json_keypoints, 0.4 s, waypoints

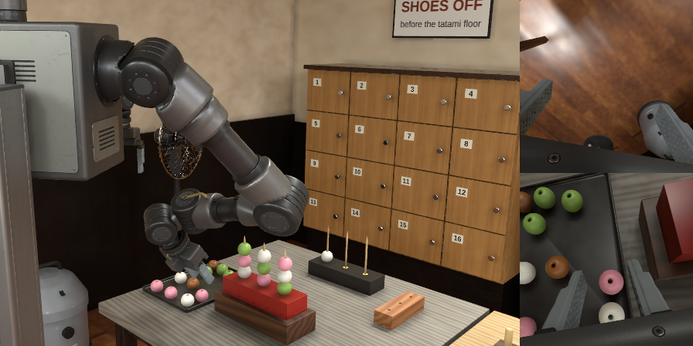R 365 -272 76, 51 -33 -80, -54 -84 0, 45. L 650 44 277, 0 0 -100, 0 100 0, 110. Camera -961 -617 658, 96 14 -23, 15 -99 1
{"right": {"points": [303.6, -233.2, 171.2, 382.2, -244.9, 75.6, 347.2, -299.6, 75.5]}, "left": {"points": [650.3, 44.2, 396.6, 650.3, 109.2, 276.6, 650.2, -20.8, 276.6]}}

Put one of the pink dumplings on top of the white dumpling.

{"right": {"points": [305.0, -233.5, 120.8, 383.5, -245.1, 25.2, 348.5, -299.9, 25.1]}, "left": {"points": [650.4, 44.3, 396.6, 650.2, 109.3, 276.6, 650.3, -20.7, 276.6]}}
